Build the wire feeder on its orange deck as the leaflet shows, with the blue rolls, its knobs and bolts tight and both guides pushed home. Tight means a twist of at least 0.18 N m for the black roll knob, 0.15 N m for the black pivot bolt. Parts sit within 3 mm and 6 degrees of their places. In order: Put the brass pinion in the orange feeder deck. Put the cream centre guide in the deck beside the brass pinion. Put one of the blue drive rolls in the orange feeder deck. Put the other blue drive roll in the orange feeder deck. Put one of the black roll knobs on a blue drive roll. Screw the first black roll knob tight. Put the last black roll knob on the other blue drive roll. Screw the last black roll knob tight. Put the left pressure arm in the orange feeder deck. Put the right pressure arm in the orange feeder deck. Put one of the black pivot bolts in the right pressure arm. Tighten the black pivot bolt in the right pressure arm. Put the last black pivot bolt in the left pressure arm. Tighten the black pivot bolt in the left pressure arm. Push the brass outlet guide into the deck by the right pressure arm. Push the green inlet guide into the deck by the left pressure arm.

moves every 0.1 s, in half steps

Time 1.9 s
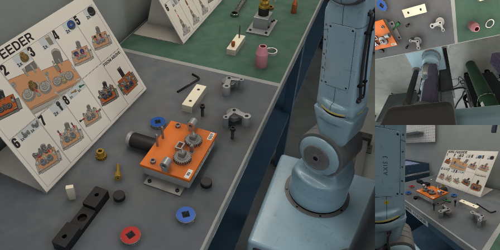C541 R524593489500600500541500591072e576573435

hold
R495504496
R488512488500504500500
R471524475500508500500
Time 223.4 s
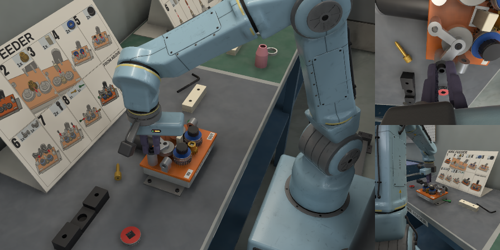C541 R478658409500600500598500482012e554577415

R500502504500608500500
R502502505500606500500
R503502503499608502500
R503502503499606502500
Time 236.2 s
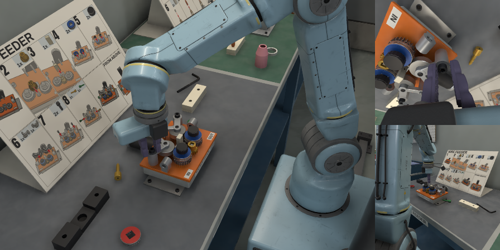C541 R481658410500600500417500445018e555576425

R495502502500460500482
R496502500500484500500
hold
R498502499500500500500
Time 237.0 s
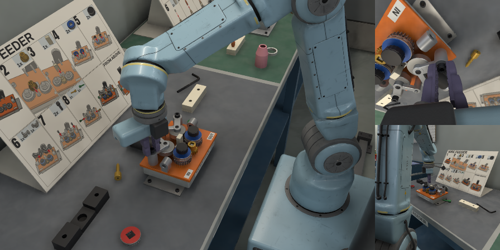C541 R481658410500600500418500443012e555576425

R498502495500598500500
R498502495500602500500
R498502495500602500500
R496502494500602500500
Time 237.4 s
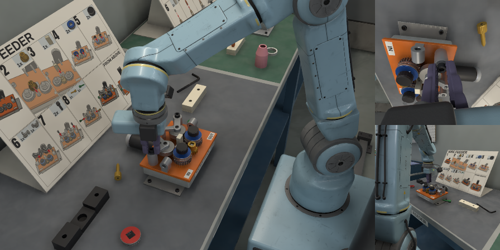C541 R481658409500600500402500519012e555576424

R496502494500604500500
R493502495500604500500
R493504497500604500500
R493504497500604500500
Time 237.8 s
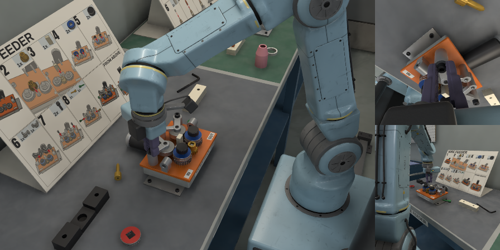C541 R480658408500600500443500582012e555576422

R492504499500602500500e496504483
R492504499500602500500
R493504501500604500500
R493504501500602500500
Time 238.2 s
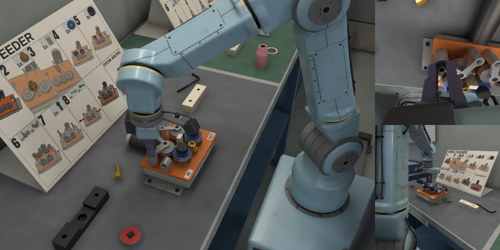C541 R479658407500600500514500599012e554577419

R494504504500604500500
R495504507500606500500
R498504510503606499500
R503504514503596499500
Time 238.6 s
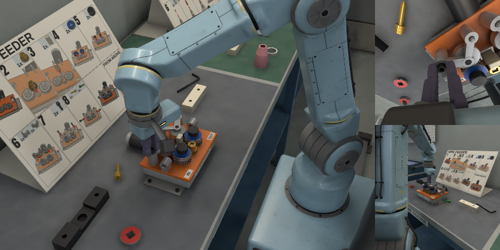C541 R478658408500600500579500562012e554577418

R510504517503584497500
R515504515503572497500
R520504515504566495500
R524504510503562493500
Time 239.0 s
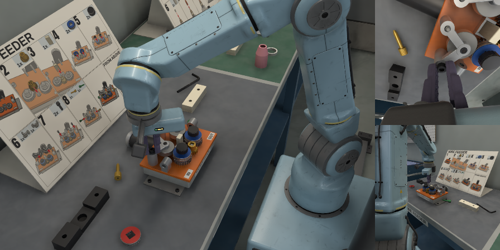C541 R478658409500600501599500512012e554577417

R527504507501560492500
R528504501501560492500
R529504497501560492500
R530504491501560492500
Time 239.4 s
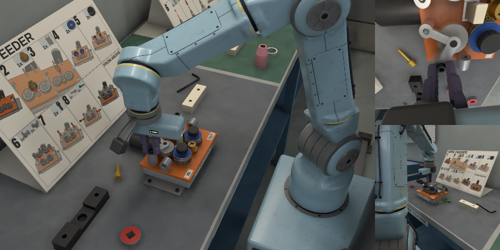C541 R478658409500600500595500469012e554577416

R530504486499558493500
R529504482497558492500
R531504478497558492500
R530504476497560492500
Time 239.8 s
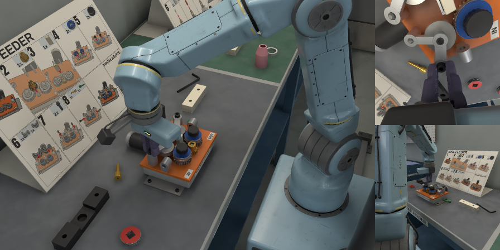C541 R478658410500600501574501433012e555577415

R528504470495560491500
R526504468493558491500e504500484
R525504465492558492500
R522504462492558492500
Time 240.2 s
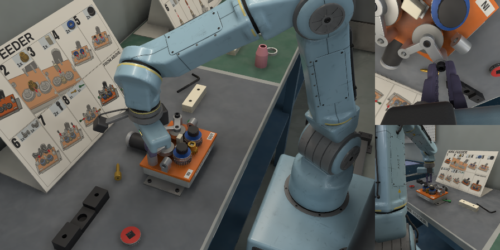C541 R478658410499600501539501408011e555577413

R521504459492558494500
R518504456492558494500
R517504453491552496500
R516504452491532496500
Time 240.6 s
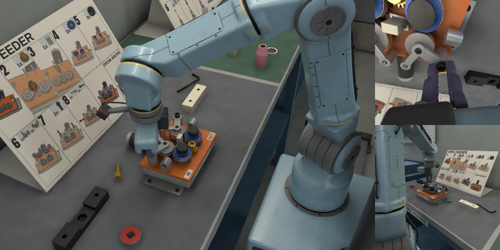C541 R479658410500600501499501400012e555577411

R514504452491512496500
hold
hold
R508504475494498498514
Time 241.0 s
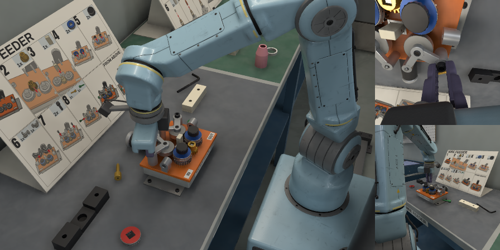C541 R479658410500600501494501400012e556577411

R504504495496498498506
R503494499496500498500
R501482498496498498500
R497474497498478499500
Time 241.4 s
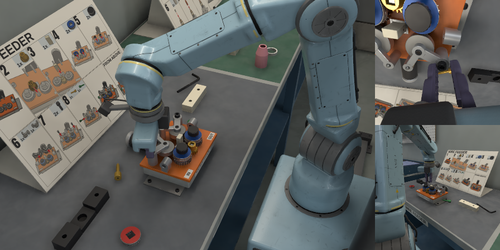C541 R479656410500600501496501400018e556577412

R493472497498454499500
R490482498498430499500
R488492497498410499506
R486498496500402500500
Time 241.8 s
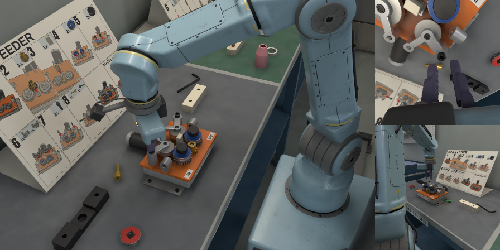C541 R477652410500600500544500410018e555577414

R486502496500400500500
R489502495500400500500
R487500495500398500500
R486500496500398500500
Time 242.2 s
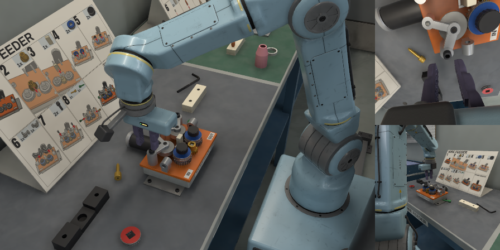C541 R475652409500600500593500464024e553578415

R486500496500396500500
R489500495500396500500
R489500495500396500500
R486504496500396500500
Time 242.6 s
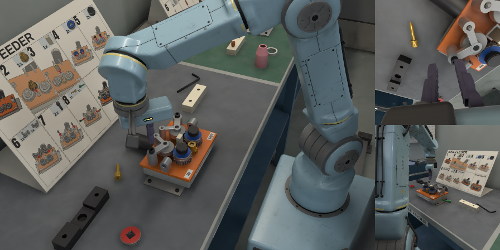C541 R472652409500600500591500541024e550578417

R486508496500396500500
R486514496500396500500
R488520497500396500500
R489522495500396500500
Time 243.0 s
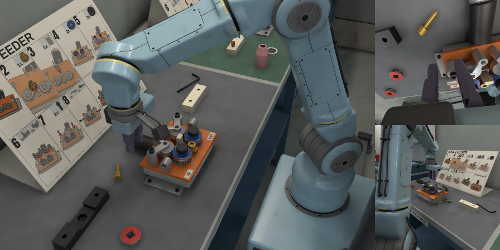C541 R469655408500600500535500594024e546580419

R489524495500398500500e483508499
R486524496500396500500
R486524496500396500500
R488524497499396502500
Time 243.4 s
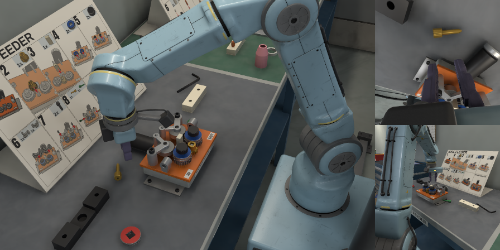C541 R466660407501600500459500591024e541582420

R489524495499396502500
R486524496500396500500
R486524496500398500500
R489522495500412500500
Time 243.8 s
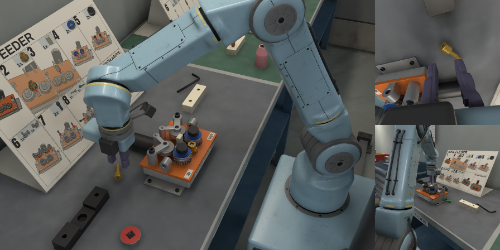C541 R463666406501600500407501536024e537584423

R493516497499428502500
R494512498499448502500
R496508500500464500500
R498504499500476500500
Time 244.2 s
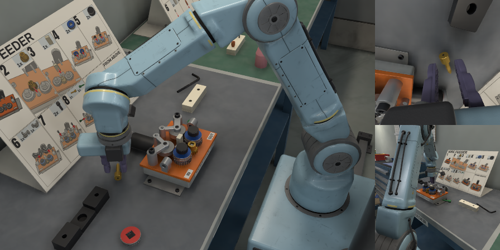C541 R462669406500600500400500494024e534585425

R497504501500484500500
R500502500500490500500
R498502499500494500500
hold
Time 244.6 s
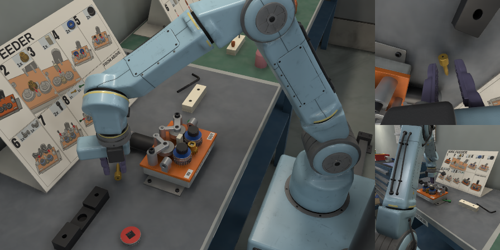C541 R462669406500600500401500485024e534585425

hold
hold
R501510498
R501520498
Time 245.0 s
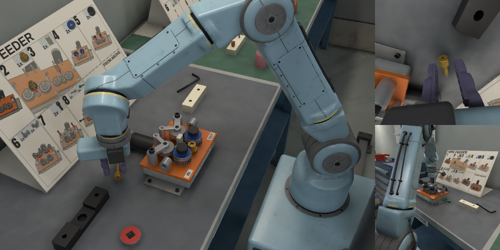C541 R462671405500600500401500485024e533585425

R501526498
R500526500
R498520499
R498514499
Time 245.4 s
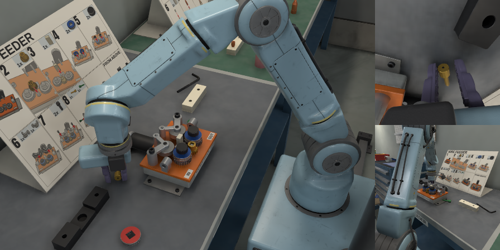C541 R461675405500600500401500485024e531587425

R498508499
R497504501500500500476
hold
hold
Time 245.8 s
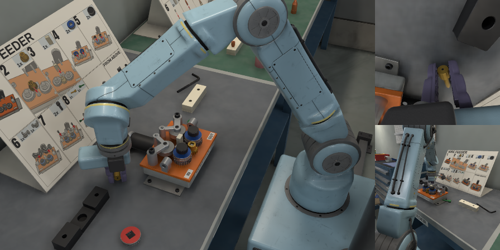C541 R461676405500600500401500485015e531587425

hold
R500500500
R502490501500502500500
R506476502500508500500
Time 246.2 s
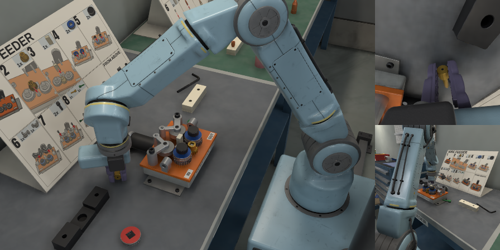C541 R461675406500600500401500486014e531587425

R512460512500528500500
R521446522502550501500
R530438532503572499500
R538434540503588499500
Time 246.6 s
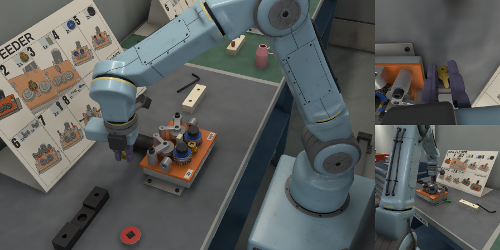C541 R467663411500600501404500529014e539582425

R539440542503590497500
R538446540503588497500
R536464539503588497500
R538482540503588497500
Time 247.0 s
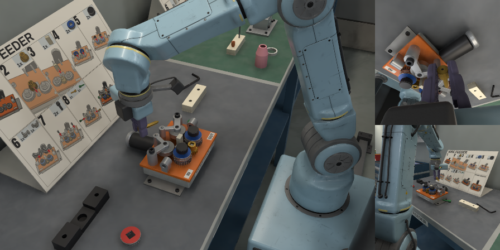C541 R475653419503600502444500583014e550578425

R540492540502592496500
R541496543502596496500
R542498544500600496500
R541498541500598496500
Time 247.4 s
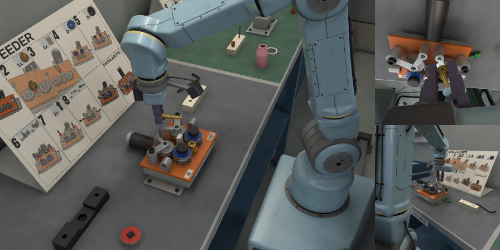C541 R484652428506600499513500599014e558576427

R541498541500598496500
R541498541500600496500
R541500543497600497500
R541502543497600497500
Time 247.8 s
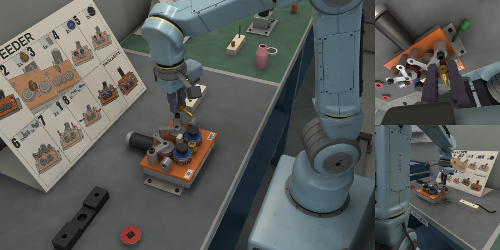C541 R493652437505600493577500563014e565574429

R541506543497600497500
R540512540496600498500
R538520540498596499500
R536526539498588499500
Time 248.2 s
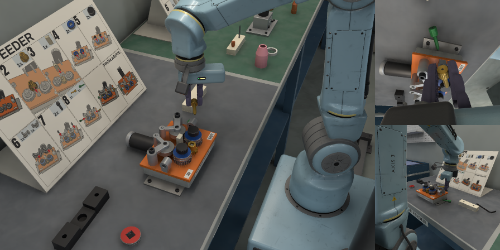C541 R502656446499599489600500495014e573573430

R526530530498568499500
R518530520497548501500
R511526511500530500500
R510520508500518500500
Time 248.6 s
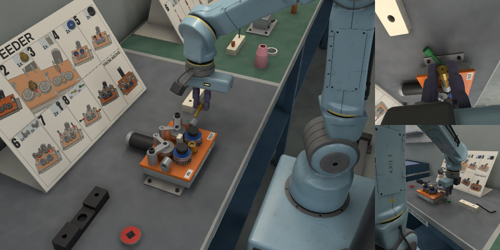C541 R506662450496599489593500463014e576573431

R506516507500512500500
R503512503500508500500
R502508501500504500500
R500504500
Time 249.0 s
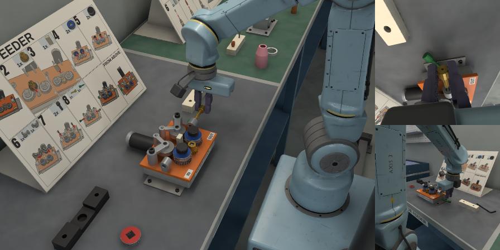C541 R506664451495599489591500459014e575573431

R499502502
hold
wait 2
R499498497
R499498493497500501500
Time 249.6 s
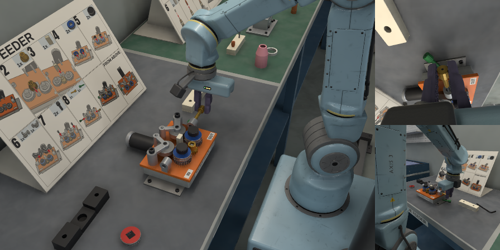C541 R506664451495599489591500459014e575573431

R496498488
R496500488497500501500
R494500489
R496500490
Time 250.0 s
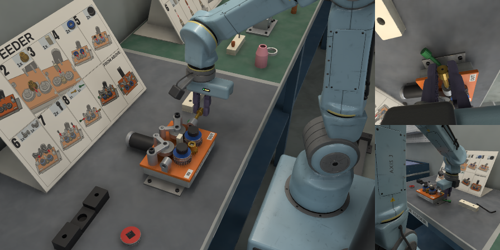C541 R505664448494599487591500459014e575573431

R496500490
R496500490
R496500490
R496500490
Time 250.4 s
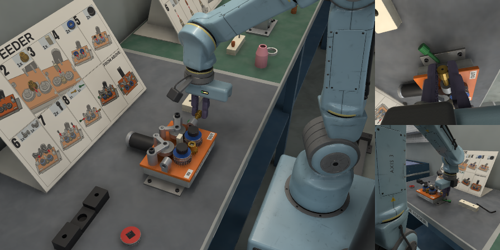C541 R504664446494599487591500459014e575573431

R496500490
R496500490
R496500490
R496500490
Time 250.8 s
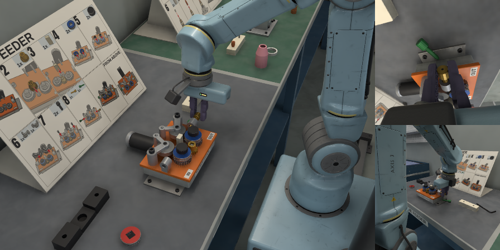C541 R503664444494599487591500459014e574573431

R496500490
R495500491
R495500491
R496500490
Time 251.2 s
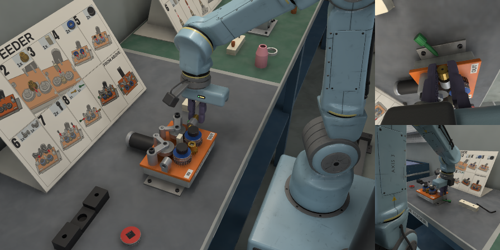C541 R502664441494599487591500459014e574573430

R495500491
R498500495
hold
hold
R500500500500500500500
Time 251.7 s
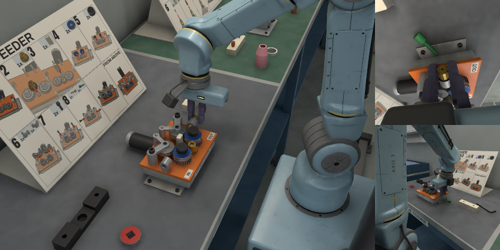C541 R502664441494599488591500459014e574573430

hold
hold
hold
R499500497500500500514
R499500497500500500505
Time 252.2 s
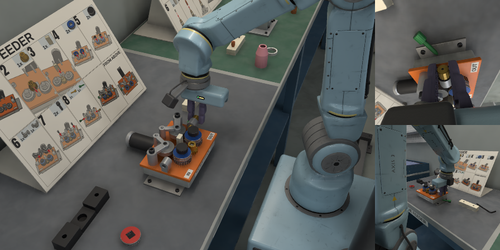C541 R502664441494599488591500459020e574573430

R500500500
hold
R500496500
R498486499
